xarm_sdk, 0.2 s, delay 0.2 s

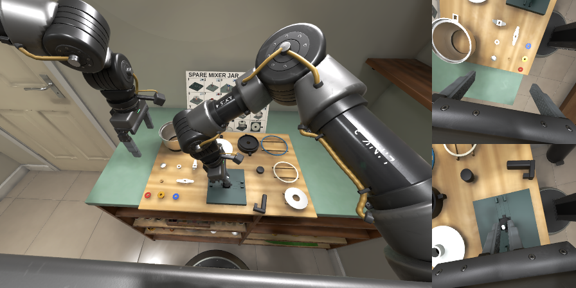R 418 -19 86, 1 -37 -93, -100 -2 -1, 16. L 452 250 250, 0 0 -100, -100 -1 0, 110. Base. Camera 128 5 615, 65 3 -76, 5 -100 0
right.set_servo_cartesian([417.6, -19.4, 85.9, -179.6, -21.5, -89.2])
right.set_gripper_position(125)
left.set_servo_cartesian([451.8, 249.5, 250.3, 179.8, -0.2, -89.4])
left.set_gripper_position(850)
base.move(0.0, 0.0, 0.0)

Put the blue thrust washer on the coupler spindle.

right.set_servo_cartesian([449.9, -71.9, 137.6, -180.0, -17.0, -88.9])
left.set_servo_cartesian([442.6, 242.5, 239.1, 179.8, -0.2, -89.4])
left.set_gripper_position(541)
